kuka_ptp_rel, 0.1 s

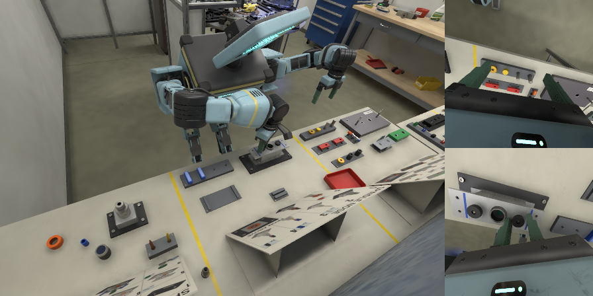R joints 144 10 -102 104 -69 78 64, 408 24 93, 0 0 -100, 45 -90 0, 31. L joints 130 98 -70 128 109 -113 35, 300 453 162, 0 -1 -100, -1 100 -1, 110. Torso joints 358. Base. Camera 844 -456 734, -57 37 -73, 46 88 8

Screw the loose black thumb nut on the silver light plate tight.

R: PTP_REL {A1 -1.45, A2 0.34, A3 1.36, A4 0.04, A5 -1.23, A6 1.32, A7 -12.08}
R: GRIP(31.4)
L: PTP_REL {A1 0.01, A2 -0.13, A3 0.03, A4 0.02, A5 0.03, A6 -0.03, A7 0.16}
